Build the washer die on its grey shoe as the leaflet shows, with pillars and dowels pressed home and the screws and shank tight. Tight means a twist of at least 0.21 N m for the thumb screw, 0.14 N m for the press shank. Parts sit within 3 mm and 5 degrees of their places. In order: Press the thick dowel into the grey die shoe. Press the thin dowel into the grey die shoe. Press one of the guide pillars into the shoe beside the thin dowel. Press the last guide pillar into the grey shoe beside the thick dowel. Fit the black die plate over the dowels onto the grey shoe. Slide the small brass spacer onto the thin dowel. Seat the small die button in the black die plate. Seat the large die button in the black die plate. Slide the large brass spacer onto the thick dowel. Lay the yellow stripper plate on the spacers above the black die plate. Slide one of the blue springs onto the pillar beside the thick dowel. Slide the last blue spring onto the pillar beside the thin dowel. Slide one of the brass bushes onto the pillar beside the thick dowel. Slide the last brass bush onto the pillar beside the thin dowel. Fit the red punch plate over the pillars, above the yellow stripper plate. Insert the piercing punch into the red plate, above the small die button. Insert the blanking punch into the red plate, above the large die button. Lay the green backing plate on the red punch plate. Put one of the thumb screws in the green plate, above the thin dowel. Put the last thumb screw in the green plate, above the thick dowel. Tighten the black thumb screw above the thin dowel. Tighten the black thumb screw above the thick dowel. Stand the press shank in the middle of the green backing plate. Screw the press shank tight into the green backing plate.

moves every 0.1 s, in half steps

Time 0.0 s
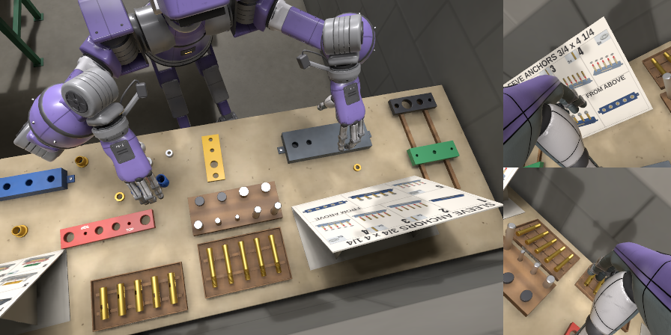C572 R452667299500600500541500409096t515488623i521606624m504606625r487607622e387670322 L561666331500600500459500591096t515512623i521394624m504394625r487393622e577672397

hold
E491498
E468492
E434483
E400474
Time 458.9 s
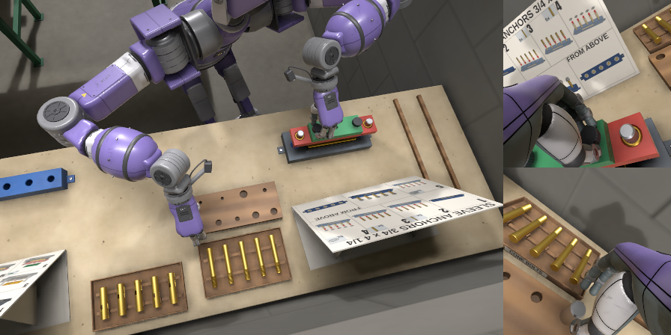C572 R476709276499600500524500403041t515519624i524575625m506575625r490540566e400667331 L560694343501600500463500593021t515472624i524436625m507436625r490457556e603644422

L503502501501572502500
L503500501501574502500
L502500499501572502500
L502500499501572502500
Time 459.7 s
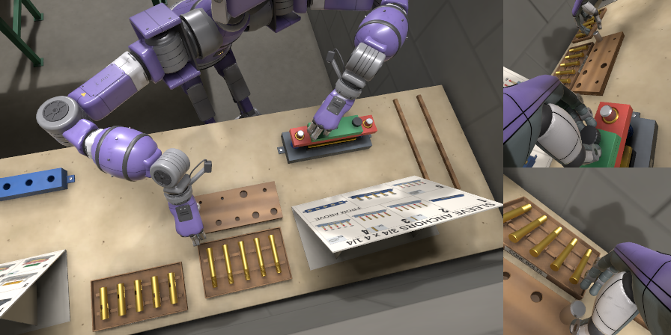C572 R476709276499600500524500403041t515519624i524575625m506575625r490540566e400667331 L560695343501600499556500583021t515472624i524436625m507436625r490457556e608657427

L502502499503564501500
L502502499503556501500
L502500499503544501500t498487497
L500500500503528501500
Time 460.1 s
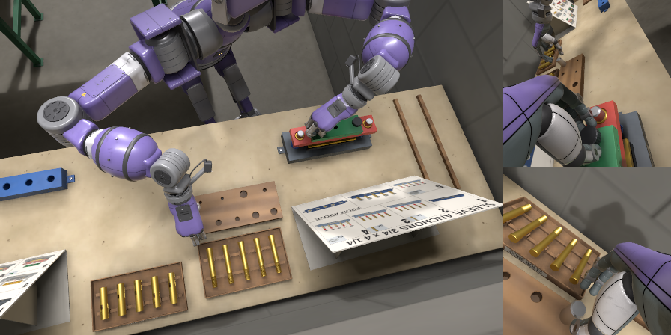C572 R476708276499600500524500403041t515519624i524575625m506575625r490540566e401667331 L560695344500600499587500549021t515472624i524436625m507436625r490457556e607660421

hold
hold
L502500499500500500500
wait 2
Lt499493498i500503499m500504499
Lt500501500i500501500m500501500
Li500499500m500499500
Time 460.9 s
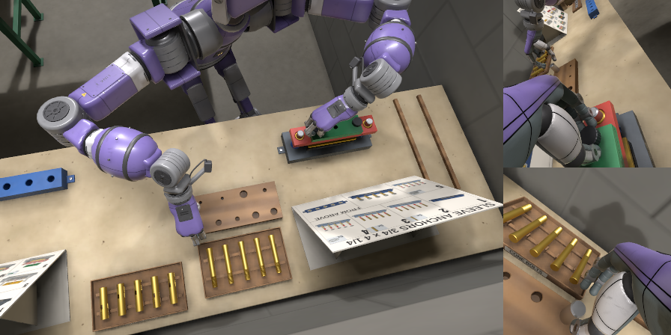C572 R476709276499600500524500403041t515519624i524575625m506575625r490540566e401667331 L560694343500600500590500544023t515473624i524435625m507435626r490457556e607661419

Lt500501500i500498500m500498500
L500502500t500502500i500498500m500498500
Lt500503500i500497500m500497500
Lt500508500i499492500m500492500r500501504
Lm500492500r500502506
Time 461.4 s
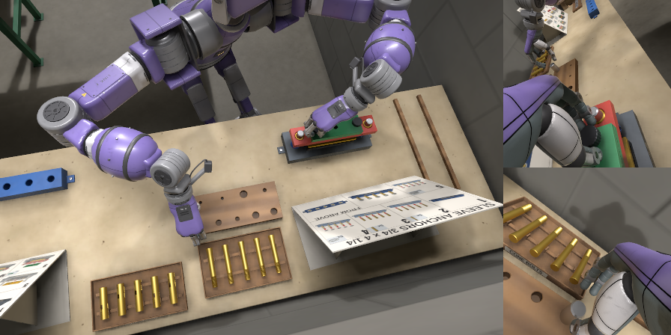C572 R476709276499600500524500403041t515519624i524575625m506575625r490540566e401667331 L560695343500600500590500544032t515477624i524430625m507430626r490458557e607661419

Li500494500r500502507
Lr500501505
Lr500500504
Lr500500502
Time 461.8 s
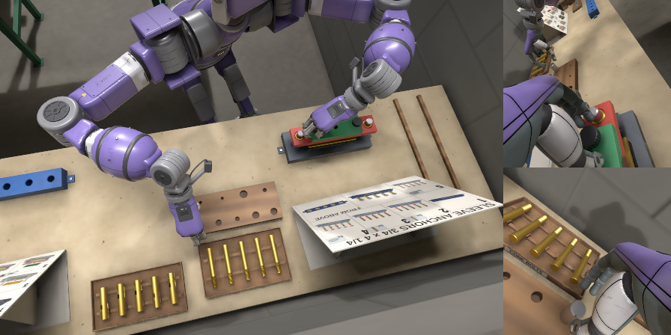C572 R476709276499600500524500403041t515519624i524575625m506575625r490540566e401667331 L560695343500600500590500544042t515482624i524425625m507425626r490460565e607661419

L500500500500492500500
L500500500500478500500r500500501e503486518
L500500500500456500500
L500498500500438500500
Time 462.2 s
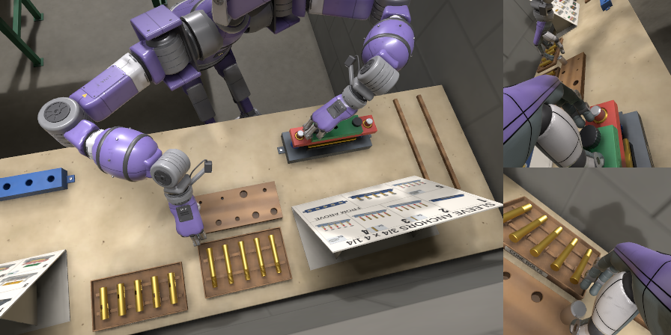C572 R476709276499600500524500403041t515519624i524575625m506575625r490540566e401668331 L560695343500600500584500554042t515482624i524425625m507425626r490460566e608659422

L501498502500424500500
L501500502500412500500
L498500501500408500500
L497498499498406501500e490454506
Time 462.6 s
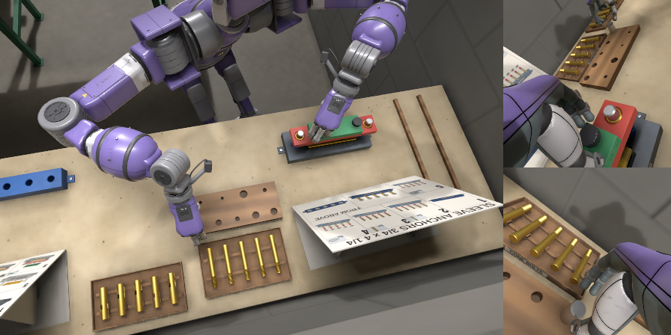C572 R476708276499600500524500403041t515519624i524575625m506575625r490540566e401668331 L560695344501600501536499593042t515482624i524425625m507425626r490459566e608653429

L499498498498406501500e484450487
L500500500500408500500e479452467
L500502500500404500500e473460448
L499502498500404500500e469476431
